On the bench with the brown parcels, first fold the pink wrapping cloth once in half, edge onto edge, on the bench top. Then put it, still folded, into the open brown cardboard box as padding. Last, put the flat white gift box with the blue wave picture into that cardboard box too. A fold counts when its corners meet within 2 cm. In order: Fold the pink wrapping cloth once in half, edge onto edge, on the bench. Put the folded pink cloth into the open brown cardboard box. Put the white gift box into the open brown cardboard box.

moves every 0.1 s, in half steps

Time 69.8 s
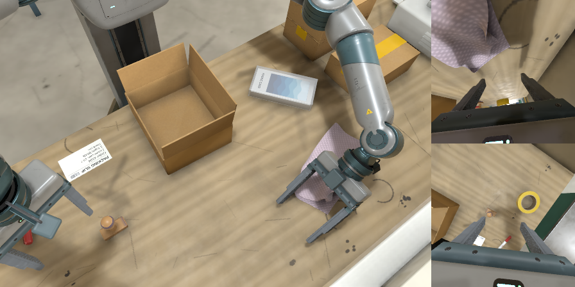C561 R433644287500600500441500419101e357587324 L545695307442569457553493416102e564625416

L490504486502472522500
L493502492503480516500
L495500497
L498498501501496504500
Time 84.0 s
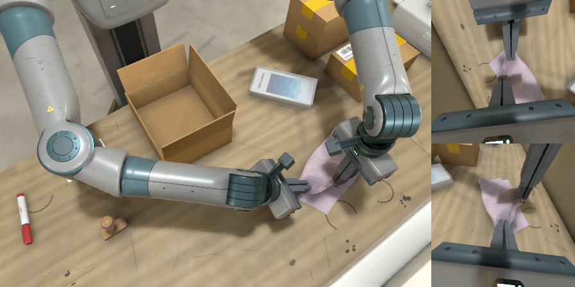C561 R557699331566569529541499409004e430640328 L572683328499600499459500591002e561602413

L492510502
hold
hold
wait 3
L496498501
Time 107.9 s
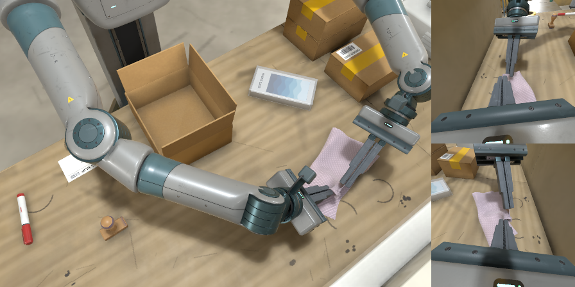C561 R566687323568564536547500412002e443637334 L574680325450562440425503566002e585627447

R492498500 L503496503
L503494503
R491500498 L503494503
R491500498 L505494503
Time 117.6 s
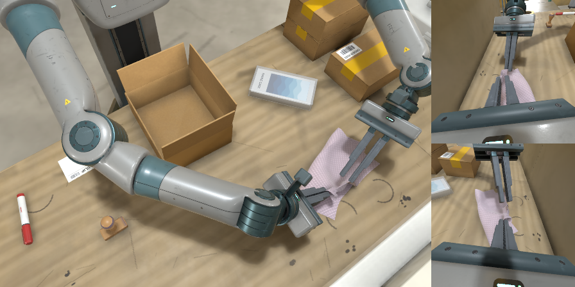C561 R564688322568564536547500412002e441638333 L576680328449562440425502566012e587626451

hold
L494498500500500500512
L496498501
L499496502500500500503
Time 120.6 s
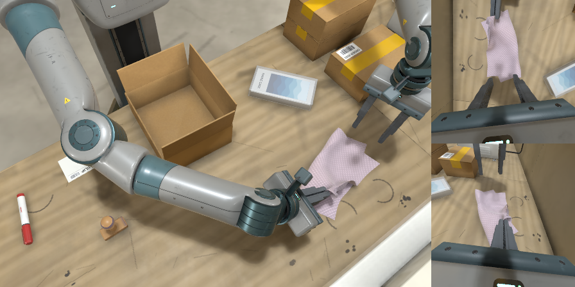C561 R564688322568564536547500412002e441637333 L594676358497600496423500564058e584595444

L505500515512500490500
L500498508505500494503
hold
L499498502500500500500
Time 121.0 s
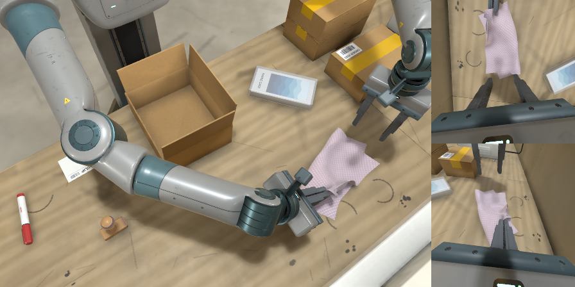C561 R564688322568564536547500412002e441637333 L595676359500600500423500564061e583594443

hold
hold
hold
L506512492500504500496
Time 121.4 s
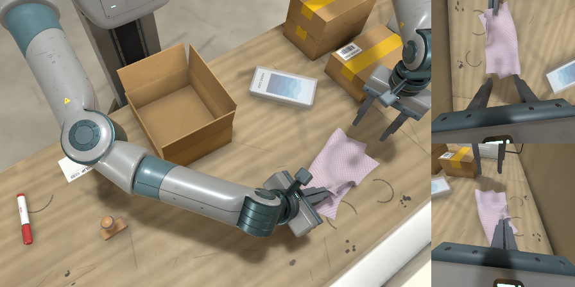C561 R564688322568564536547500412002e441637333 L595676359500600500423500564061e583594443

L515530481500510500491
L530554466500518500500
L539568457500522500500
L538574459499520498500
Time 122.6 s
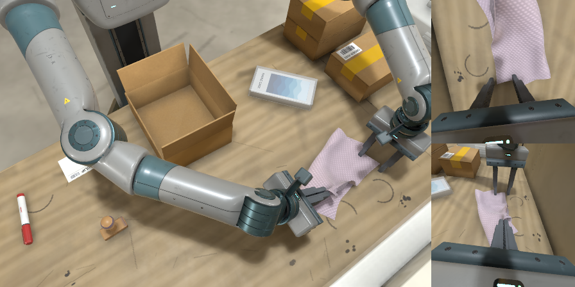C561 R564688322568564536547500412002e441637333 L604701349500600500434500575052e575613427

hold
L499506502500500500490
hold
L497506503
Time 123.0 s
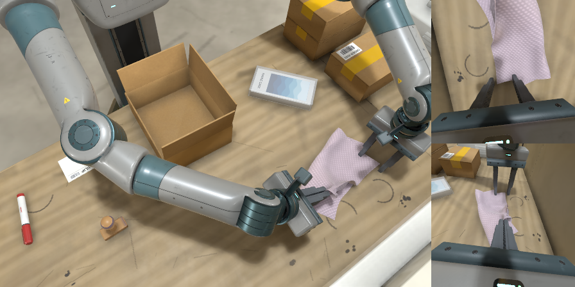C561 R564688322568564536547500412002e441637333 L604701349499600500434499575052e574614427

hold
hold
hold
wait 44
L499506502499500498490
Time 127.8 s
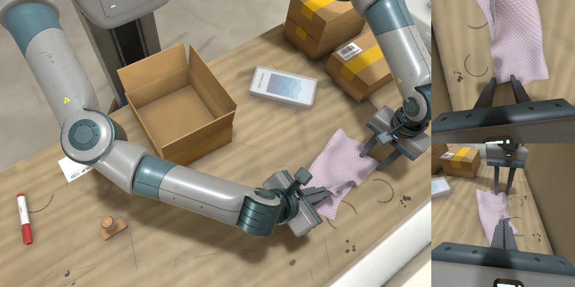C561 R564688322568564536547500412002e441637333 L604701349499600501434499575042e574614427

hold
hold
hold
L499506502498500499490
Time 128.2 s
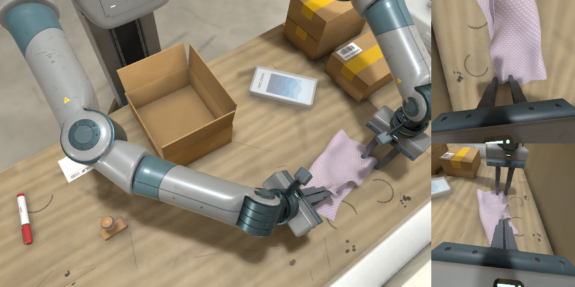C561 R564688322568564536547500412002e441637333 L604701349499600501434499575032e574614427

L499506502498500499490
hold
L499506502499500498503
L499506502499500498490
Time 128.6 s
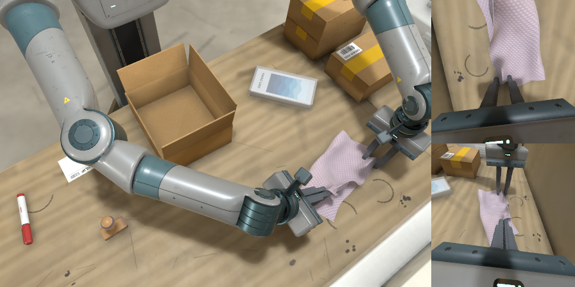C561 R564688322568564536547500412002e441637333 L604701349499600500434500575025e575614428

L499506502500500500490
L499506502500500500504
hold
L497506503501500498492
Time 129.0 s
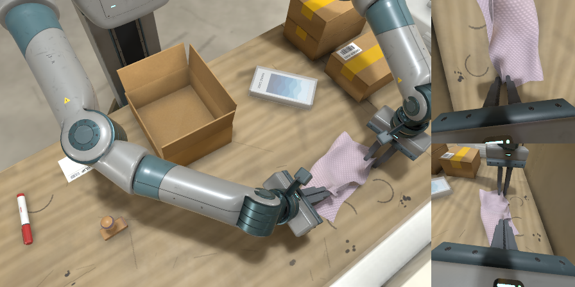C561 R564688322568564536547500412002e441637333 L604701349499600500434499575017e575614427

hold
hold
hold
L499506502500500500495
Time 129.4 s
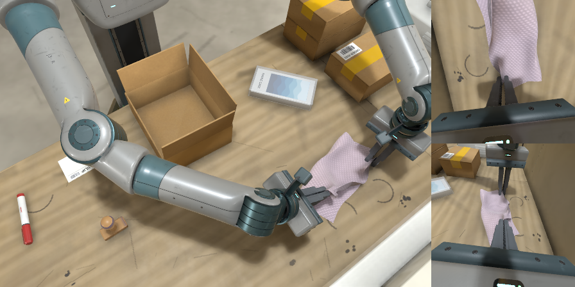C561 R564688322568564536547500412002e441637333 L604701349500600500434500575008e575614427

hold
hold
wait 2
R497500503 L497494505
R495500506 L496482507
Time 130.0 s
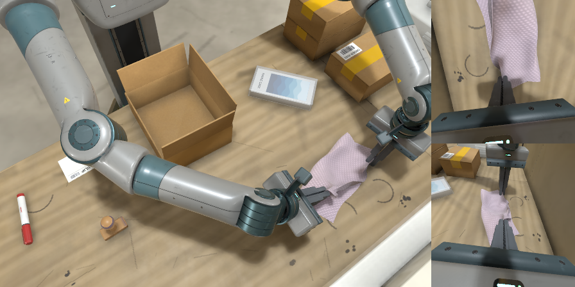C561 R564688322568564536547500412002e441637333 L604701349500600500434499575002e575614427

R493500506 L494468508500498500500
R492496509 L493458511
R492496507 L488454514500496500500
R492496507 L485458519
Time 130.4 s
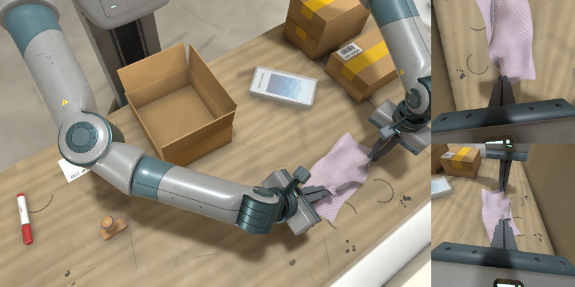C561 R564688323568564536547500412002e439638332 L604695351500600500433500574002e577609430

R492498507 L478460525500496500500
R492498507 L474460531
R492498507 L471460536500496500500e519464534
R494498508 L469460536
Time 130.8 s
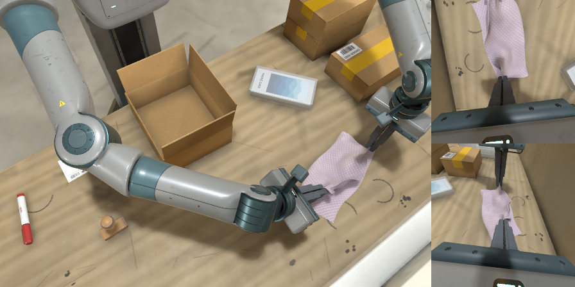C561 R563688324568564536547500412002e438638332 L600689355500600500432500573002e581603437

R493498506 L470462532501496502500
R493498506 L473468529
L482478518
R495498504
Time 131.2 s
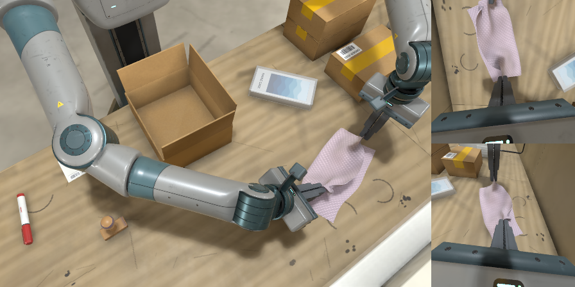C561 R562688325568564536547500412002e437638331 L596684360500600500430500572002e583598443

hold
hold
L496498501
hold
hold
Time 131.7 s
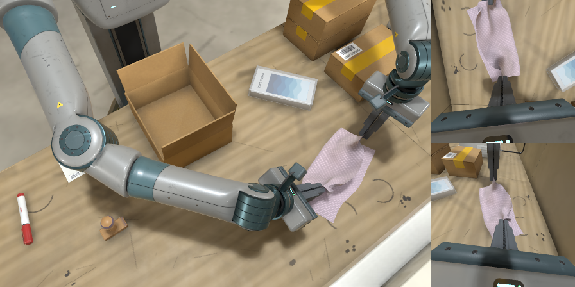C561 R562688325568564536547500412002e437638331 L596683360499600500430499572002e583598443

L495496504499498498500
R495498504 L486490515499496498500
R493498504 L475482528500494500500
R492498507 L462476541500492500500
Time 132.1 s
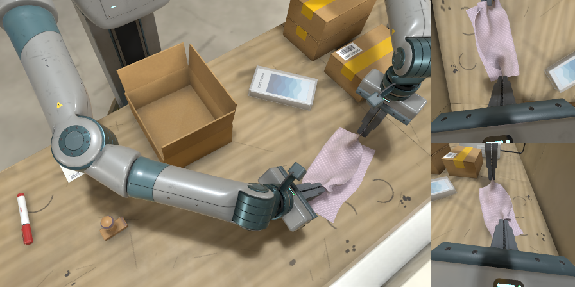C561 R562688325568564536547500412002e436639331 L594682362500600500429500570002e584596446

R492498507 L455476547501490502500
R492500507 L451484546500490500500
R491500505 L450494544501492502500
R491500505 L451504540501494502500
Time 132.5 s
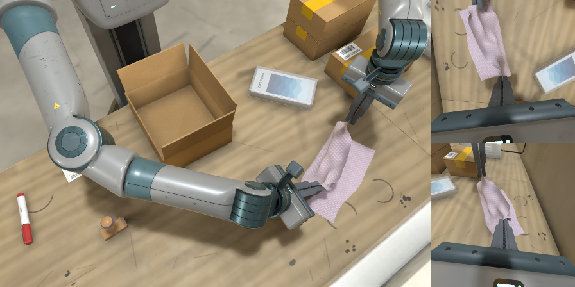C561 R561688326568564536547500412002e435639330 L586680370500600500425501566002e587593453

R493498506 L453510537501494502500e506494519
R492498509 L456514534
L461512530500496500500
R493498504 L473506521
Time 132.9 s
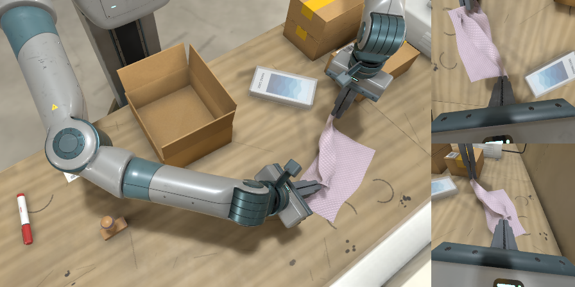C561 R560689327568564536547500412002e433639330 L579682375500600500423500564002e588591458

L484502511
hold
hold
hold
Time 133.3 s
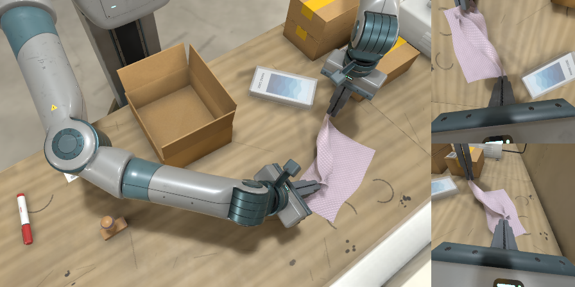C561 R560689327568564536547500412002e433639330 L577682377500600500423500564002e589591459

R501500496500502500500 L514502490
R503500491500504500500 L530506481
R506502486500506500500 L543510470
R508504483500508500500 L549510467
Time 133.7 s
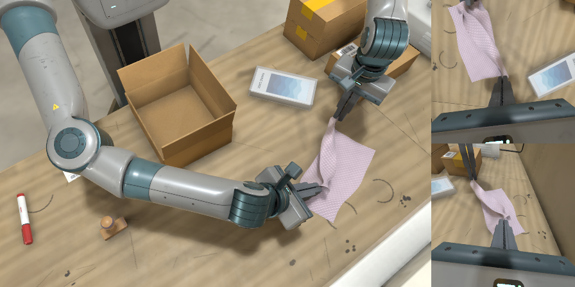C561 R561689325568564535545500411002e434640330 L583684373499600500423499564002e588593456

R508504485 L547512467
R508504485500506500500 L545514468
R506504486500506500500 L541518469
R506506486498506499500 L539520470
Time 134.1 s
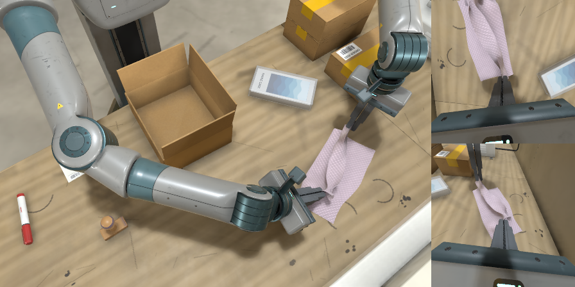C561 R563690322569564533542501409002e436640331 L591687367499600500423499564002e587597451

R506508484498506499500 L538522472
R506508486500506500500 L534522473
R505508488500506500500 L529522477
R505508488 L523520481
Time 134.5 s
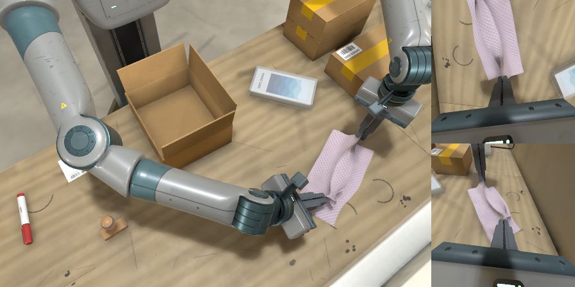C561 R564692319570564530539500408002e438641332 L597691363499600500423499564002e585601446

R505510488500504500500 L518518482
R505508488500504500500 L516518485
R505510488500506500500 L516518485
R505508488 L515518487
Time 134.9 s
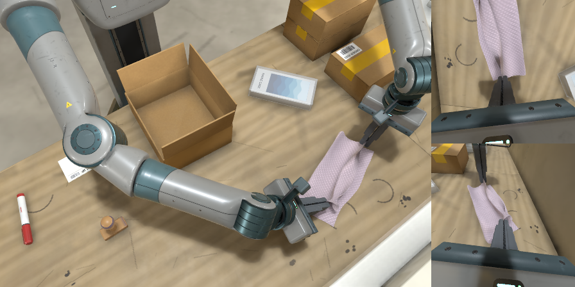C561 R566694317571564529537501407002e440641334 L601695360499600500423500564002e584605442

L510510491
R499502496
hold
hold
hold
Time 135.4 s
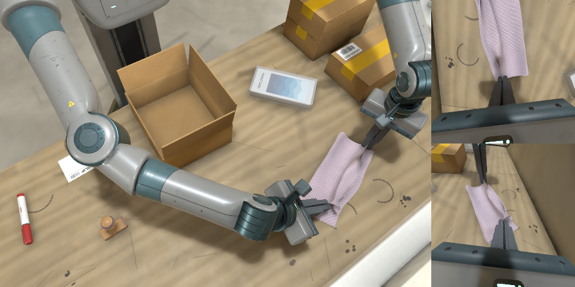C561 R566695316571564528536501407002e441642334 L602696359500600500423500564002e583606440

hold
R494500495498508501500e493494496 L495500497502498499500
R493502490498516501500 L494500493502496499500
R489504484498526501500 L491502492
R487504483500530500500 L491500492499496498500
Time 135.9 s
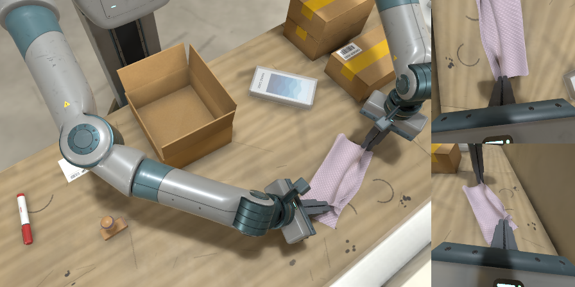C561 R566695315573565522529500404002e438641332 L601697358499600500422499563002e582607438

R487504485500530500500 L492500494499496498500
R488502489500524500500 L492500494
R491502492
R492500494500508500500 L498500501500498500500
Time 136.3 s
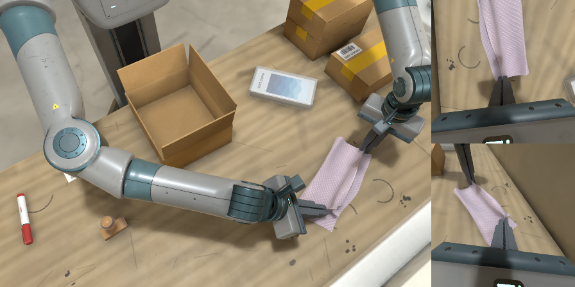C561 R565696313575565512515500401002e432639329 L600697357500600500421500561002e581607437

L499498502
hold
hold
R495496497493500504500
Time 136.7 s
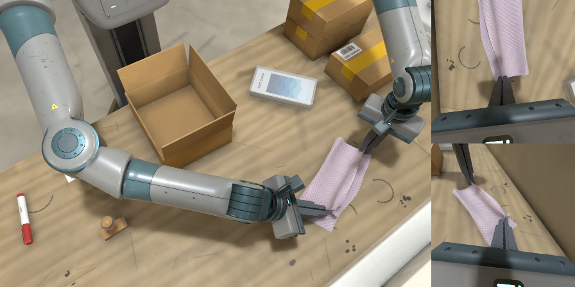C561 R564696313576564511514500401002e432639329 L600697356500600500421500561002e581607438

R495496497486500508500
R495492497476500518500
R495490497467502522500e535430500
R494486495462502526500e543418504
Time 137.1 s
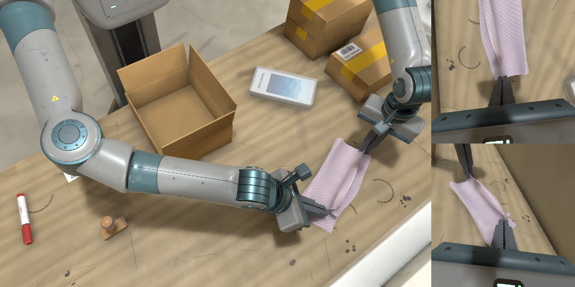C561 R564696313569572502515488402002e434632328 L600697356500600500421500561002e581607438

R494488495459502529500
R494490495459502529500
R494492495459502529500
R493492496460502528500
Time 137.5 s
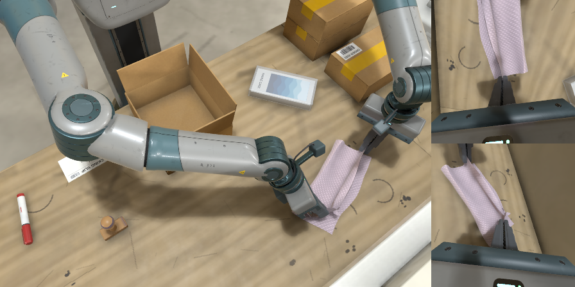C561 R564695312557581483519468407002e442619330 L600697356500600500421500561002e581607438

R493492496462502526500
R493492496469502522500
R494494495476502518500
R493496496484502511500
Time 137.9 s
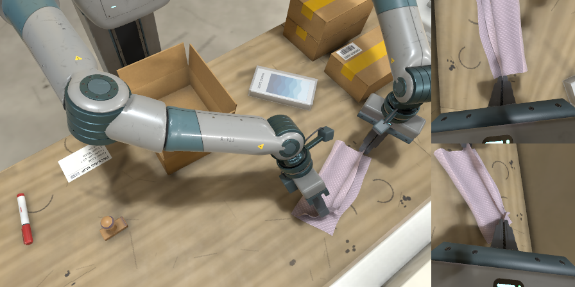C561 R564694312547583469523455414002e450613335 L600697356499600499421500561002e581607438

hold
hold
hold
hold
R496500499506498498500
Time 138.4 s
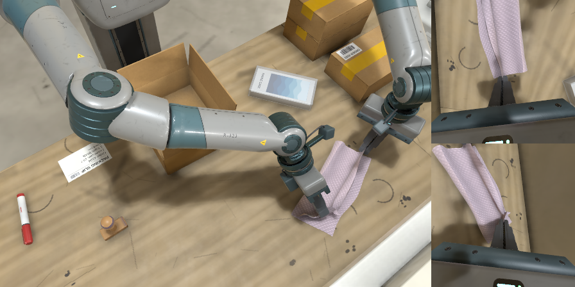C561 R564694312546583467524453415002e451612336 L600697356499600499421500561002e581607438

R496500501511496495500
R495500504522492489500
R495500506527488486500e469532480
R495500506533486484500
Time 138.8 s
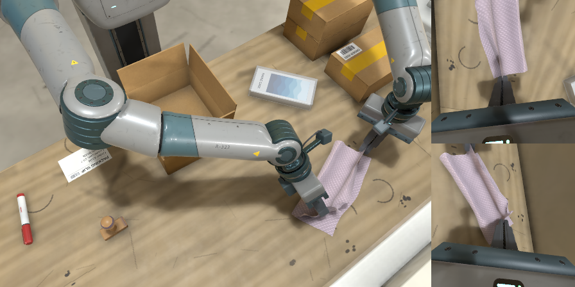C561 R564694313551583478526461411002e447615333 L600697356499600499421500561002e581607438

R497498509536484481500
R497496511538484480500
R497496511537484478500
R497494511537484478500
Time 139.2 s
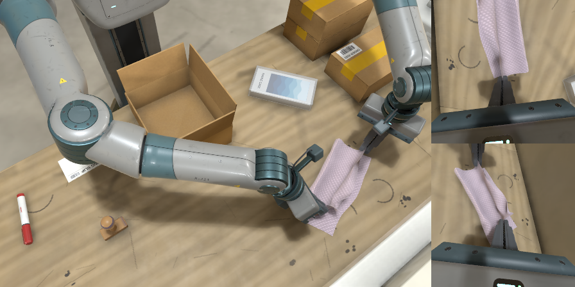C561 R564694314560580501531477408002e440624330 L600697357500600500421500561002e581607438

R497494511537484478500
R497492511536484481500
R497494511534486481500
R497494511527488486500
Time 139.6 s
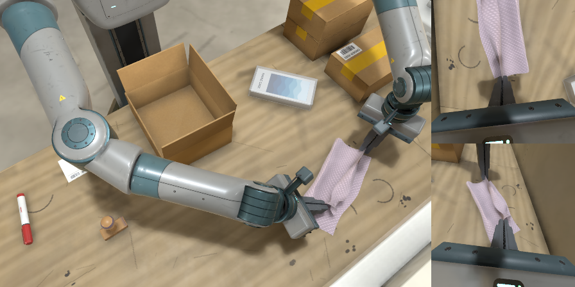C561 R564693315568570523538494408002e439635331 L600697357500600500421500561002e581607438

R497496509519492488500
R495494506510496493500
hold
hold
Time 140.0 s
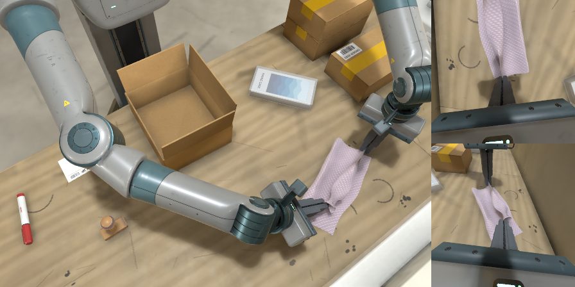C561 R563693316570564531541500409002e439639333 L600697357500600500421500561002e581607438

hold
hold
L497500497500498500500
L495500491500496500500
L494502485500494500500
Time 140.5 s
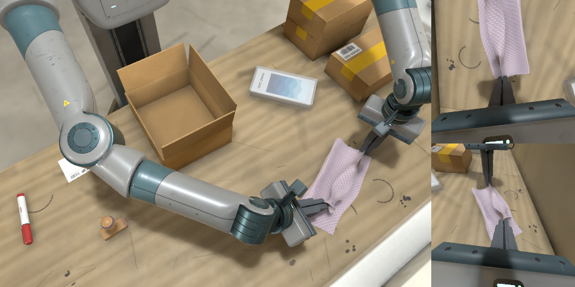C561 R563693316570564531541500409002e439639333 L600698356500600500420500560002e581607437

L494502485500494500510
L497500488
L502498493500498500513
L507496494
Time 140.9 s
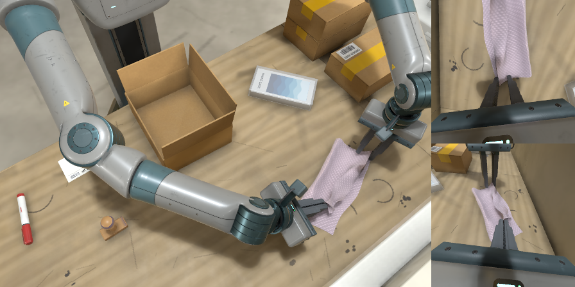C561 R563693316570564531541500409002e439639333 L600698353499600500419499558024e579608434

L508496493
L507488494
L505480494
L503466497499492498500
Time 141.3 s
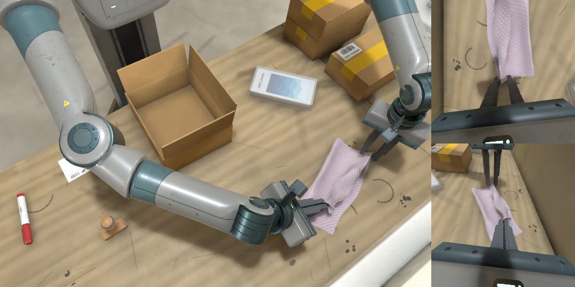C561 R563693316570564531541500409002e439639333 L602696352499600500418499558024e578609433

R497496503 L500454500499484498500
L491442498499472498500
L484438494500466500503e489464491
R492492509501506498500 L480448489500460500500
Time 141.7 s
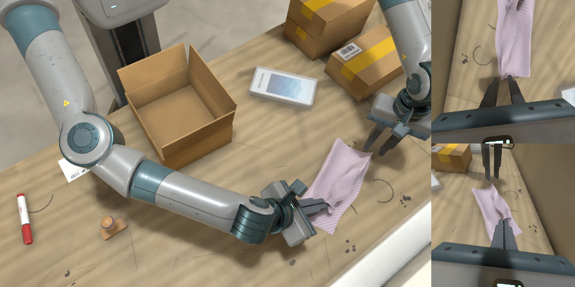C561 R564693316570564531541500409002e439639333 L601687351500600500410500544027e578603433

R484486517501512496500 L478464488498456501500
R478482525503516495500e437496471 L476478488498454501500
R476480530504516493500 L475482487498454499500
R478478530504516493500 L473482485498454499500
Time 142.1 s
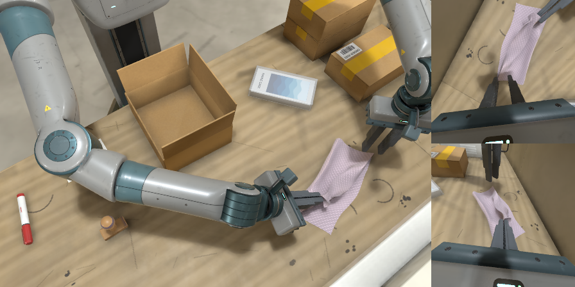C561 R561690320575561525532499405002e430638328 L597683349500600499402500518027e577599432

R478478530504518493500 L472486483498454499505
R479478527502518493500 L470486482496454499500
R481482527502516493500 L470486482496454499500
R485486519 L470484484498454499500
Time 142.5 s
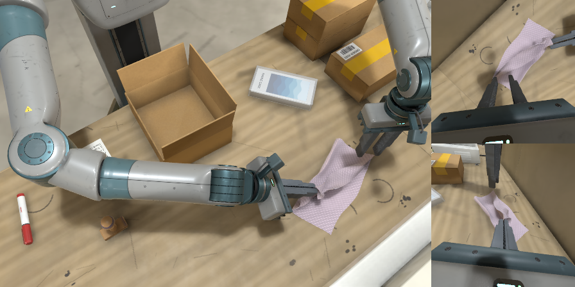C561 R557687324580558517522499402002e420635323 L592681346501600497401501490032e576597431

L468486484498454501503
R495496506502500499500 L470486484498454501500
L470488484496454499500
L470488482498454499500
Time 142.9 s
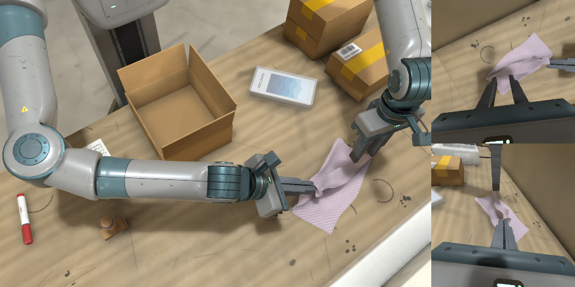C561 R557687325580557517521500402002e419634323 L588679342502600496407501463035e574594429

L470488484498454499504
L470488484498454501500
L472488483496454499500
L467490479496454499500e475488472
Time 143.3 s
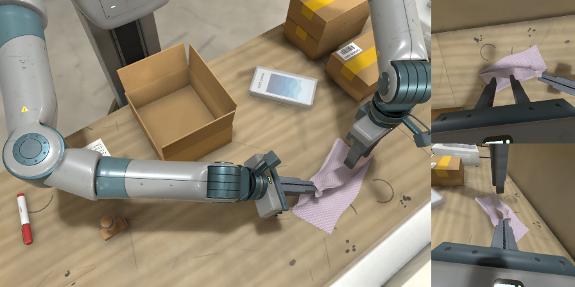C561 R557687325580557517521500402002e419634323 L583678339504600495421500438039e572592426

L462490476498454499504
L454492470498454499500
L447492463498454501500
L447496462498456499500
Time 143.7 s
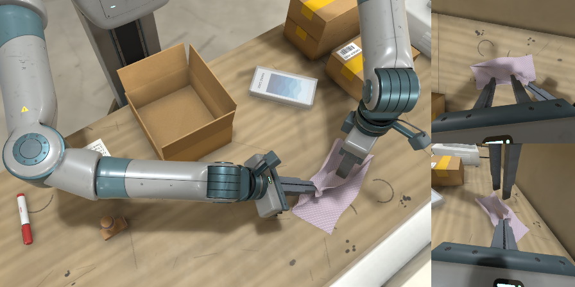C561 R557687325580557517521500402002e419634323 L575676333506600495441499419043e567589421

L449498463498458499500
L458500471498466499500
L469498480498474501503
L483498491498486501500
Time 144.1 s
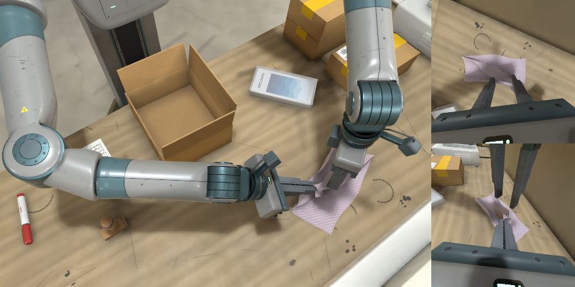C561 R557687325580557517521500402002e419634323 L568677328507600496459499409046e561589415

L491498497
hold
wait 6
R501498504 L499498504
hold
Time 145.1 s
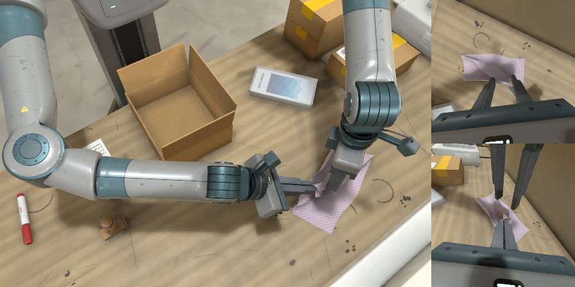C561 R557687325580557517521500402002e419634323 L568677327507600495460498409046e560589414

hold
hold
hold
L496506495500500500506
L495516489500500500513
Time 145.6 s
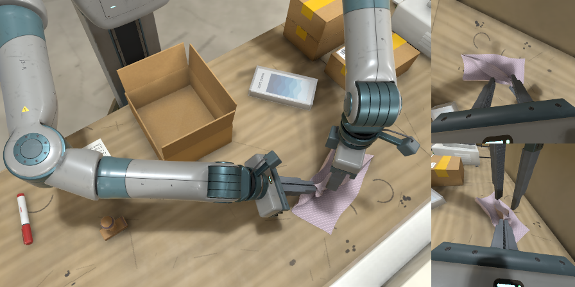C561 R557687325580557517521500402002e419634323 L568677327507600495460498409046e560590414

L491524484
L490526482500500500507
L490524482
L491522484
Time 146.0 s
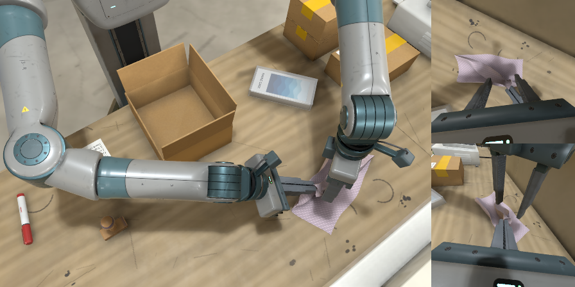C561 R557687325580557517521500402002e419634323 L566682324506600496459499409066e557594411

L493514490
hold
hold
hold
